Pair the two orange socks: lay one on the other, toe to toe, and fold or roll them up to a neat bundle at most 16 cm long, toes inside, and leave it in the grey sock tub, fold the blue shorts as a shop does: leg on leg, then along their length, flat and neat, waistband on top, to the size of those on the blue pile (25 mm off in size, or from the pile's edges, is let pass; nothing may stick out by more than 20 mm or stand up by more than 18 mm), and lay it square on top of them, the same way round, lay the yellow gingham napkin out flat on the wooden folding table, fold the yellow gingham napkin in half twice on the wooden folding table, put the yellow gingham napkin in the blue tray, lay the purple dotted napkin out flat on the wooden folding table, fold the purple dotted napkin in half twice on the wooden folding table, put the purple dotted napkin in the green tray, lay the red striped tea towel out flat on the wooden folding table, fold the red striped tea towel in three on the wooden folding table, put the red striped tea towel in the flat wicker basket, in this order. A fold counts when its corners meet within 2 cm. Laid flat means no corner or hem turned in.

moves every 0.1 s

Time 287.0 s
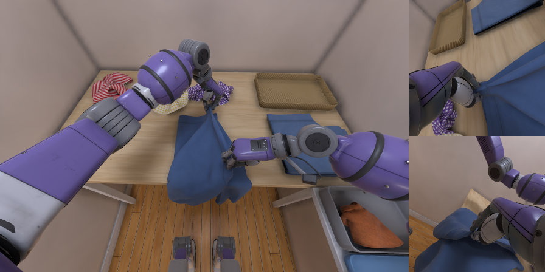C557 R521606292466594503406466508000t514539624i523551625m505554626r490543555e618558247 L503608354471595489412469464000t517456622i524443626m506447624r490457556e450562296 E500557

hold
hold
hold
hold
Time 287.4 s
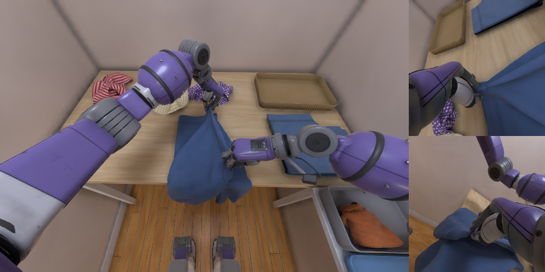C557 R521606292466594503406466508000t514539624i523551625m505554626r490543555e618558247 L503609354471595489412469464000t517456622i524443626m506447624r490457556e450562296 E500557

hold
hold
hold
hold
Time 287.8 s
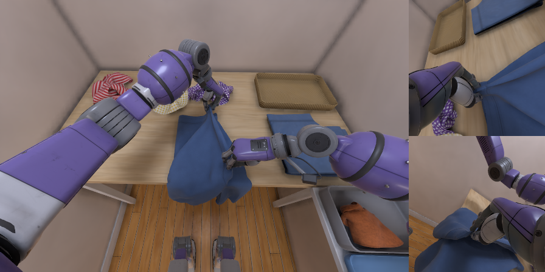C557 R521606292466594503406466508000t514539624i523551625m505554626r490543555e618558247 L503609354471595489412469464000t517456622i524443626m506447624r490457556e450562296 E500557

hold
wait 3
L499500499 B501500500
L499500496 B504500500
L499500493 B507501500
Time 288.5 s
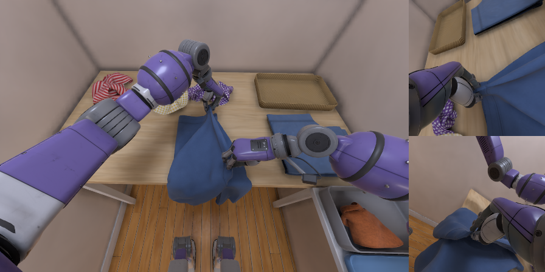C557 R521606292466594503406466508000t514539624i523551625m505554626r490543555e618558247 L503608353471595489412469464000t517456622i524443626m506447624r490457556e449563296 E500557

L499500491 B510501499
L499500489 B512501499
L501500487 B514501499
L501501486499499500500 B514501499
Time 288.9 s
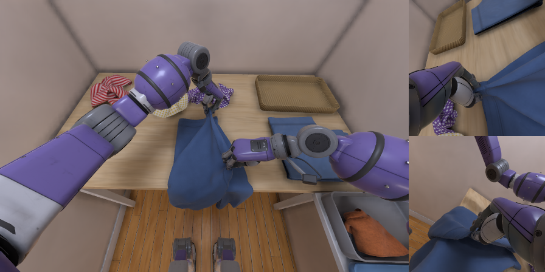C557 R521606292466594503406466508000t515540624i523551625m505552625r490543555e618558247 L503608349471595489412469464000t517456622i524443626m506447624r490457556e446566294 E500557

L500500487 B514501499
L500500487 B512501499
L500500490 B510501500
L500500492 B507500500
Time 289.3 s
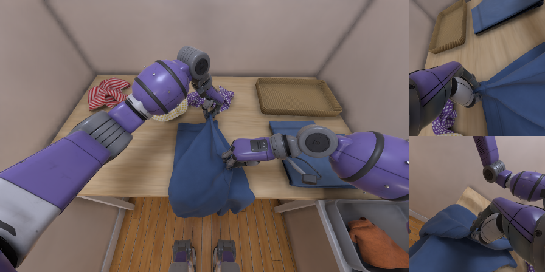C557 R521606292466594502406466508000t515540624i523551625m505552625r490543555e618558247 L503609343471595488412469463000t517456622i524443626m506447624r490457556e444568292 E500557

L500499496 B505500500
L501500498
hold
hold
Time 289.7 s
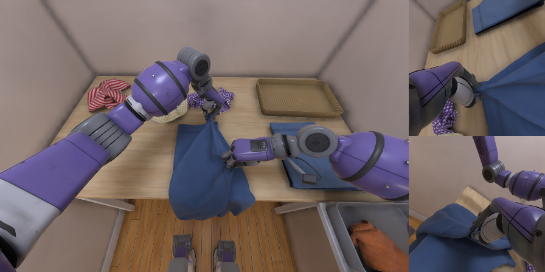C557 R521606292466594502406466508000t515540624i523551625m505552625r490543555e618558247 L504608342471595488412469463000t517456622i524443626m506447624r490457556e443569292 E500557

hold
L500500500
hold
hold
R503499501500502499500 L502502500500501501500
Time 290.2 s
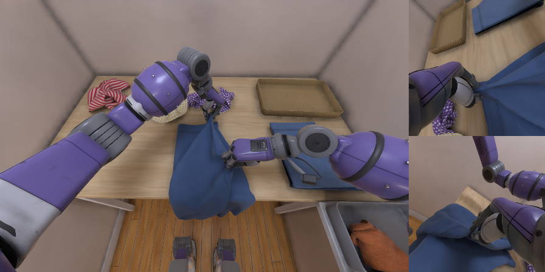C557 R521606292466594503406466508000t515540624i523551625m505552625r490543555e618558247 L504608342471595488412469463000t517456622i524443626m506447624r490457556e443569292 E500557

R506497502500505498500t502514494i499495497m501496496r500500502 L504504501499501502500
R509496503499508496500t501496499i500509500m501509500r500499505 L507506501498502504500
R512495503499509495500t500481501i501517501m501520501r500497509 L508508501498503505500
R513494504499510494500t500477501i500520500m500521501 L509509501499503505500
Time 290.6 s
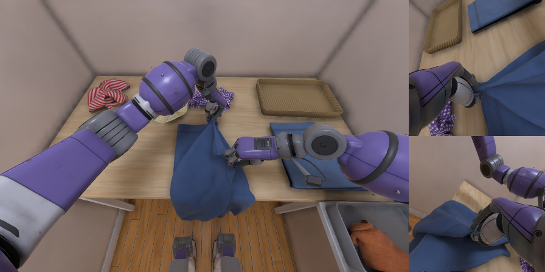C557 R525604293471596505406471518011t515535623i524560625m506562625r490541561e620554245 L506611343466593487413463467000t517456622i524443626m506447624r490457556e448567293 E500557

R513494505499511494500t500482501i500516500r500499505 L508509501499503505500
R513495505499511495500t500493500i499508500 L507509501498503505500
R514495505498511495500m500501500 L507509501498503505500
R515495505498512494500 L506509501499502505500
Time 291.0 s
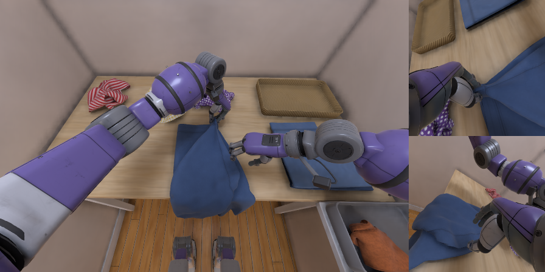C557 R531602295480598507408479534042t515518624i524575626m506576625r490540566e623548243 L509615343458590486415456472000t517456622i524443626m506447624r490457556e455565294 E500557

R515495506498512494500 L505509501499502505500
R516496506497512495500 L504509501499503505500
R515496506497512495500 L504509501499503505500e513492503
R512496505498510496500 L503508501499502504500e509492503
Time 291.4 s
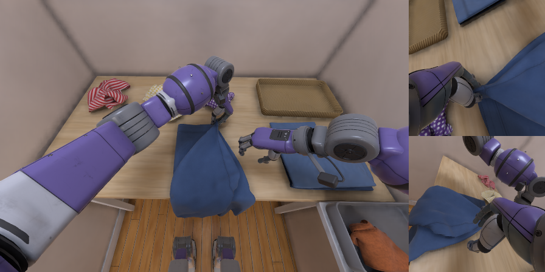C557 R538600298489599506415488550042t515518624i523576626m506576625r490540566e624544241 L510619343451586486417449476000t517456622i524443626m506447624r490457556e461563295 E500557

R509497504499507497500 L502505501499501502500e507494502
R505499502500504498500 Le503497501
L500501500
R500500500
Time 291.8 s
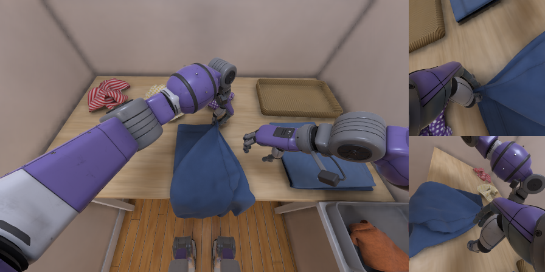C557 R541600299493600506418491557042t515518624i523576626m506576625r490540566e625542241 L511620344449585486418447477000t517456622i524443626m506447624r490457556e463561296 E500557

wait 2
L500500500
Lt500487494i498510496m500506497
Lt499501499i499499499m500495500r500501504
Lt498519502i500486500m500482501r500501505
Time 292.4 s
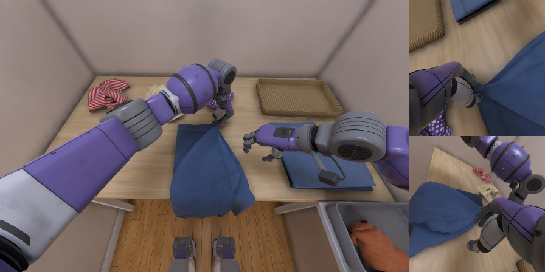C557 R541600299493600506418491556042t515518624i523576626m506576625r490540566e625542241 L511620344449585486418447477000t517456622i524442625m506446624r490458557e463561296 E500557

Lt498527502i500481500m500479501r500503507
Lt498524502i500483500m500482501r500502507
Lt499512500i500492500m500491500
Li500496500m500497500
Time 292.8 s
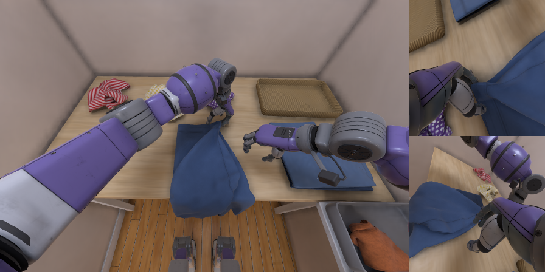C557 R541600299493600506418491556042t515518624i523576626m506576625r490540566e625542241 L511620344449585486418447477044t515483624i524424625m506424625r490460565e463561296 E500557

hold
hold
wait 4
L501496500500500499500
L503491500501499498500e493496503
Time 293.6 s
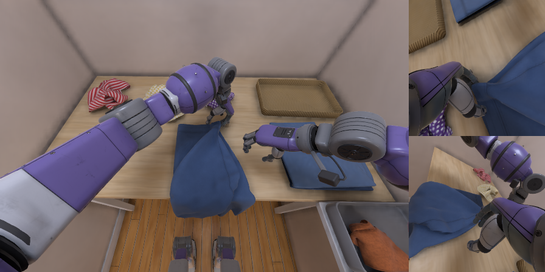C557 R541600299493600505418491556042t515518624i523576626m506576625r490540566e624542241 L511619344450586486418448477046t515483624i524422625m506424625r490460566e463561296 E500557

L504484500502498495500i500500501e487493505
L504480500502497494500i500501500e484495504
L500479499502496493500e481499502
L495481497503494492500
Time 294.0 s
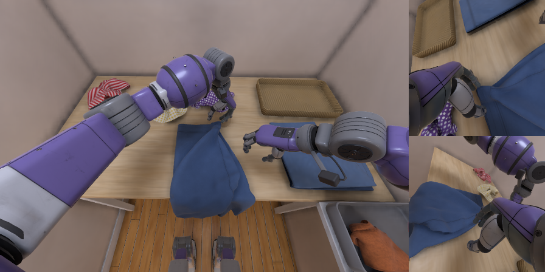C557 R541599299493600505418491556042t515518624i523576626m506576625r490540566e624542241 L512611343459590487415457471046t515484624i524423625m506423625r490460566e456559297 E500557

L487482496504492490500
L480485494504491490500
L475484493505491490500e459515487
L473484492506490489500
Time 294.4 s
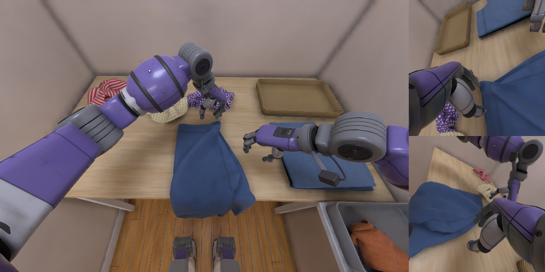C557 R541599299493600505418491556042t515518624i523576626m506576625r490540566e625542241 L504604341475596490414473457046t515484624i524423625m506423625r490460566e440564294 E500557

L472485492506489489500
L472484492505489489500
L473485492505490490500
L471486492505489490500
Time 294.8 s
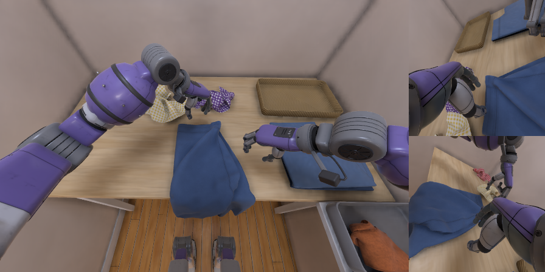C557 R541599299493600506418491556042t515518624i523576626m506576625r490540566e625542241 L493597337492600496419492441046t515484624i524423625m506423625r490460566e422569285 E500557

L469489492504489492500
L466492493503490494500
L462496494502491497500
L458499494500491499500
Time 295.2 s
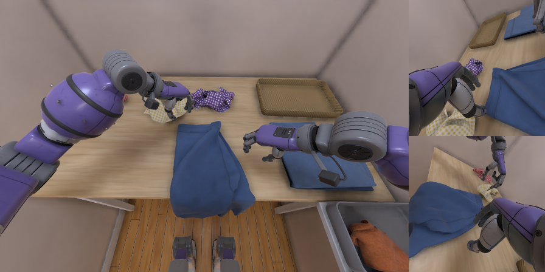C557 R541599299493600506418491556042t515518624i523576626m506576625r490540566e625542241 L478594334500600501429500430046t515484624i524423625m506423625r490460566e408570274 E500557

L456500494500491500500
L455501494500492500500
L456501494500492500500
L457501494499492500500
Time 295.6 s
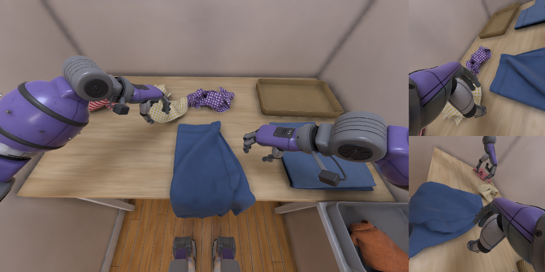C557 R541599299493600506418491556042t515518624i523576626m506576625r490540566e625542241 L459594332500600501438501421046t515484624i524423625m506423625r490460566e395566262 E500557

L466500495499493500500
L476500497500495500500
L487500499
hold
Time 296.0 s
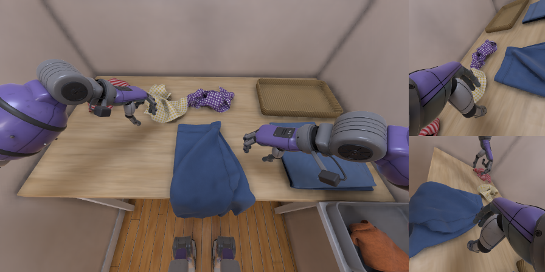C557 R541599299493600506418491556042t515518624i523576626m506576625r490540566e625542241 L450594330500600501443501418046t515484624i524423625m506423625r490460566e389561255 E500557

hold
hold
R495501508499503499500t500495500i500505500m500505500 L504502501499498501500t500505500i500495500m500494500
R490502517497507498500t500493500i500507500m500507500 L509505504498496501500
R486504527496510497500 L514508507498495501500
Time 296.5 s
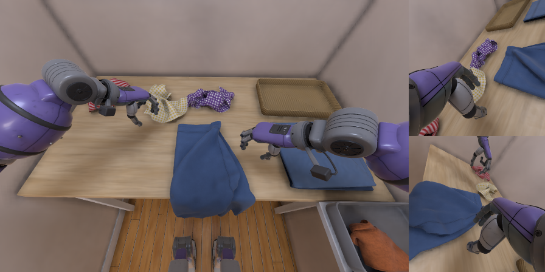C557 R539600302494600504421493560050t515514624i523580626m506580625r490540566e622548245 L452595331500600499445499416053t515487624i524419625m506419625r490460566e391563257 E500557

R482505534496513497500 L518510507497495501500
R479505537496515496500 L520509508497494502500
R479505537496515496500 L520509508497493502500
R479505539496515496500 L520510508497493502500
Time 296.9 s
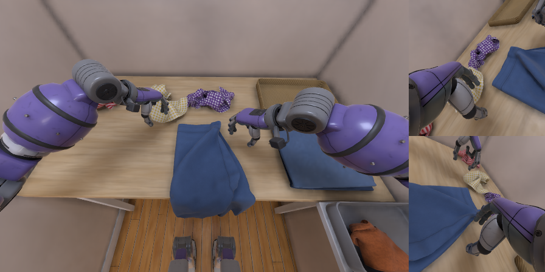C557 R530602317500600497435502576056t515512624i523582626m506582625r490540566e609564260 L460599334498600494453494412056t515488624i524418625m506418625r490460566e399568264 E500557

R480505538496515496500 L519510508497494502500
R480505536496515496500e463511536 L520510508498494502500
R481506533497513496500e466506530 L518510507498495501500
R483508528498511497500 L516511506499495501500
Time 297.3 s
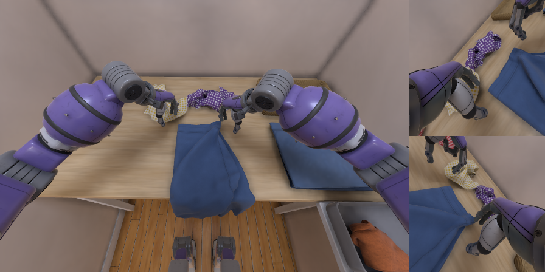C557 R522604332504599490452510587056t515512624i523582626m506582625r490540566e593569275 L468604337496599490461489408056t515488624i524418625m506418625r490460566e407572270 E500557

R485510522499510498500 L513512505499496501500
R487513517500509499500 L511514503499497500500
R488513514501507500500 L509514504500497500500
R489513512501506500500 L508514504501497500500
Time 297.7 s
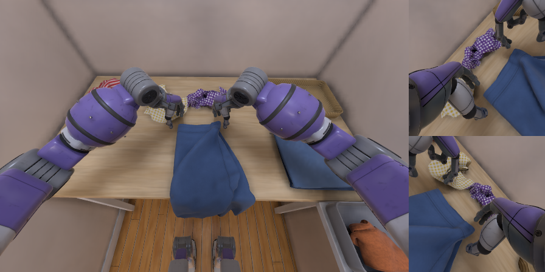C557 R516609340504599488464512593056t515512624i523582626m506582625r490540566e583572280 L473610339496599488467487407056t515488624i524418625m506418625r490460566e413575272 E500557

R490514511500506500500 L508513503501497500500
R492511509500505500500 L507511503500498500500
R494508506501503500500 L505508502500498500500
R496504503501502500500
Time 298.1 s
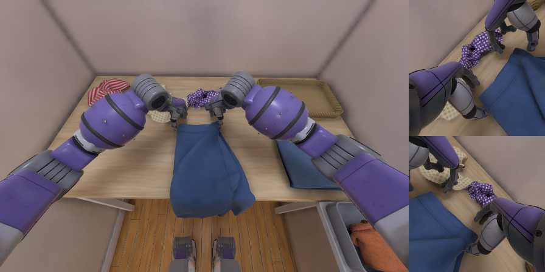C557 R512614344504599488471512595056t515512624i523582626m506582625r490540566e578574282 L476614341496599488470488405056t515488624i524418625m506418625r490460566e416578272 E500557

R499501501
L500500500
hold
R500501500 L500501500
R499502500500500501500 L501502500500500499500
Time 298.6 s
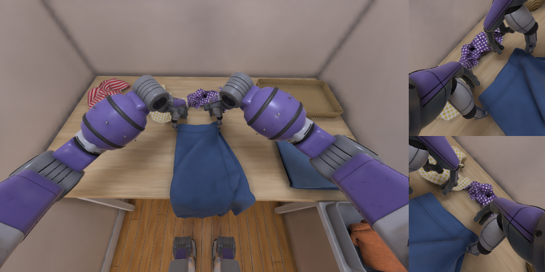C557 R512615344503599489472512595056t515512624i523582626m506582625r490540566e577575282 L476615341496599489470488405056t515488624i524418625m506418625r490460566e416578272 E500557

R497505500499501502500 L502504500499499498500
R496507500499501503500 L503507500499499496500
R496509499499501504500 L504509500499499496500
R497509499499501504500 L503509500499499497500
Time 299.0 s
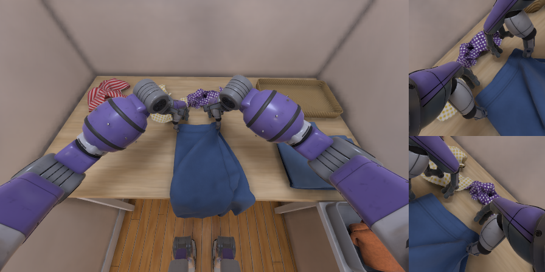C557 R511617344499599487473512595056t515512624i523582626m506582625r490540566e577576281 L477617341501599487471488405056t515488624i524418625m506418625r490460566e417579271 E500557

R498509500 L503508501499499497500
R499508500500501501500 L501508500
R499508499 L500508500
R500508500 L500508500
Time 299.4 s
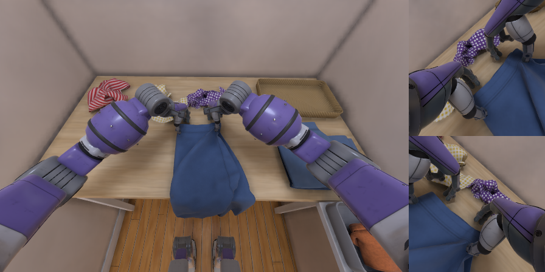C557 R510621344497599487474512596056t515511624i523582626m506582625r490540566e576578279 L478621341504599486472488405056t515488624i524418625m506418625r490460566e417580270 E500557

R500507500 L500508500
R500506500 L500506500
R500504500 L500504500
R500503500
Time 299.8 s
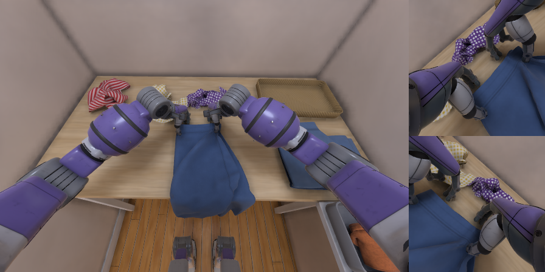C557 R510623344497599487474512596056t515511624i523582626m506582625r490540566e576578279 L478623341504599487472488405056t515489624i524418625m506418625r490460566e418581270 E500557

hold
hold
R501502497t500505500i500498500m500498501 L500502498t500496500i500503500m500502501
R501502495t500510500i500492500m500492501 L499501496t500490500i500508500m500508501
R502502494t500513500i500489500m500488500 L499501494t500487500i500512500m500511500
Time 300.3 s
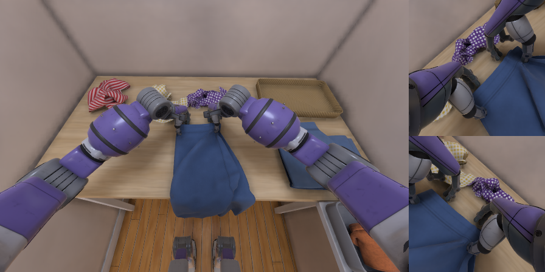C557 R510623344497599488474511596049t515515624i523579626m506579625r490540566e576579278 L478623340504599487471489405049t515485624i524422625m506421625r490460566e418581269 E500557

R502502495t500511500i500488500m500488500 L498501495t500489500i500512500m500512500
R501501495t500510500i500487500m500488500 L498500496t500490500i500512500m500512500
R501500496t500510500i500486500m500488500 L499500496t500491500i500512500m500511500
R501500497t500511500i500493500m500495500 L499500497t500490500i500506500
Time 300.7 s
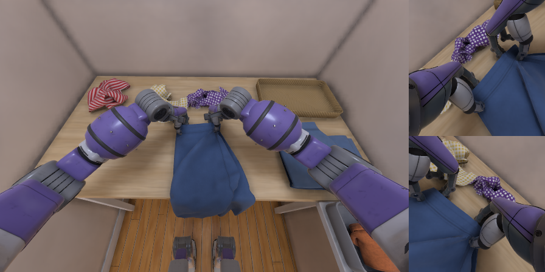C557 R510623342497599487474512596021t515528625i524563626m506564626r490540566e577579277 L477623338504599486471488405022t515473624i524437626m506436625r490460566e416582268 E500557

R501500499t500505499i500494499m500494499 Lt500496500i500506500m500505500
Rt500503499m500498499 Lt500496500m500504500
Rt501512496i499491497m500493497r500500499 Lt501493498i499505498m500504498
Rt502523492i498487496m499489495r500500497 Lt502480493i498510496m500510495r500499498
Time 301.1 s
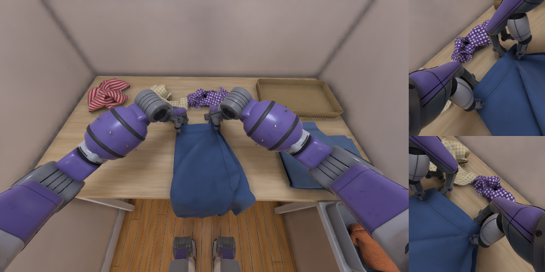C557 R511623341497599487474512596009t515534624i524557625m506559625r490540566e578579277 L477623338504599486472488405012t515468625i524442626m506440626r490460566e416582268 E500557

Rt502525490i497487495m499488495 Lt503472489i497513495m499514494r500500497
Rt502520492m499491496r500500497 Lt502480492i498509497m499510496r500500497
R500499500i498489496r500500497 L500499500t502483493r500500497
Lr500500497
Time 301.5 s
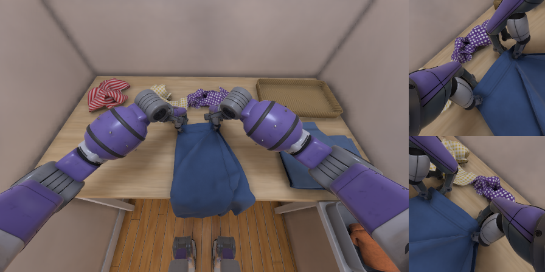C557 R510623341497599487474512596002t516539623i523555625m506556624r490540562e578579277 L477623338503599486471488405000t516460623i523445625m505445623r490460562e416581268 E500557

R501499501r500501497 L500499501t502483493i499510497m500507497r500500497
R500499500m500491496 L500499501r500499497
R500499500r500501497 L500499500t502482493i498510496m500508497r500499497
Li497510496r500499497
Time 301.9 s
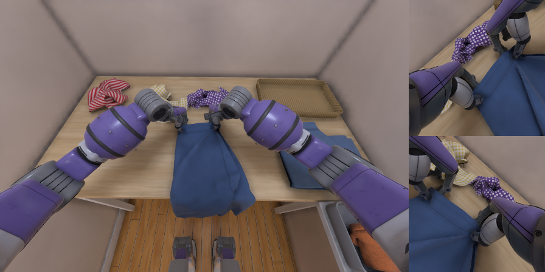C557 R511623341497599487474512596001t516538623i524555625m506555624r490541558e578579277 L477623338503599486471488405000t516460623i524446625m506446624r490459558e416581268 E500557

Rr500501498 Lr500499498
Lt502481492i498511496m500508496
Rr500501499 Lr500499499
Rr500501499 Lr500499499
Lt501480492
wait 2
Li497512495
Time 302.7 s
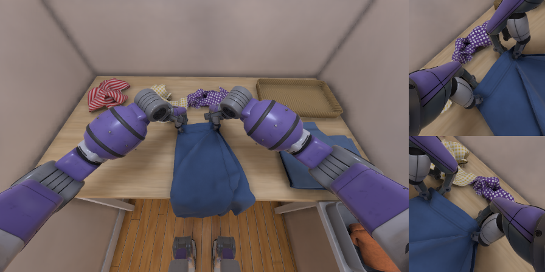C557 R511623341497599487474512596001t516538623i524555625m506555624r490543556e578579277 L477622338503599486472488405000t516460623i523446625m507447624r490457556e416581268 E500557

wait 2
R500497500 L500497500
R500492499 L500492500
R500487499 L500487499
R500485499e504493505 L500484498e495494504
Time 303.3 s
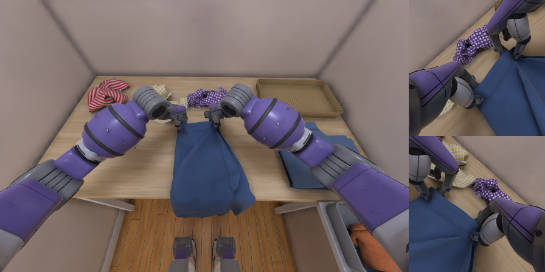C557 R510619341497599487474512596001t516538623i524555625m506555624r490543556e578578278 L477619338503599486472488405000t516460623i523446625m507447624r490457556e416581268 E500557

R500481497501500500500 L499481497501500500500
R501478495502500501500 L500479496502500500500m499508496
R500475492504500502500 L500475494504499499500
R501472491506500501500 L500472493506499498500
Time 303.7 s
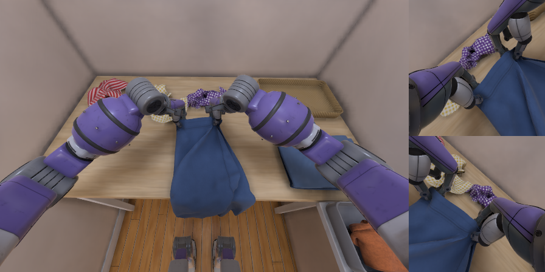C557 R511610339495599490474508596001t516538623i524555625m506555624r490543556e581576278 L477610336504599490472492404000t516460623i523446625m506447624r490457556e413578269 E500557

R500470490506501501500 L500471492507499498500
R500469490506501502500 L500470493507499498500
R500469490507500502500 L500470493506498498500
R500470490507500502500 L500470493506498498500
